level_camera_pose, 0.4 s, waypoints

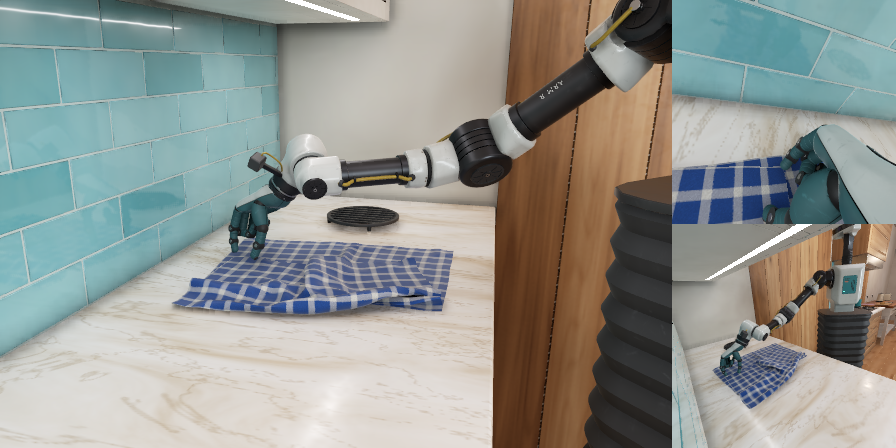R -178 348 1041, -20 96 -22, -74 0 67, 27, tips 15 18 125, 15 76 126, 6 44 74, -10 40 66, -22 39 60. Camera 376, 0 27 96, 100 0 0
R455587510480596478426500567027t500500500i500500500m500500500r500500500l500500500

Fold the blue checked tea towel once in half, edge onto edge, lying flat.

R456590510481596478426501568027
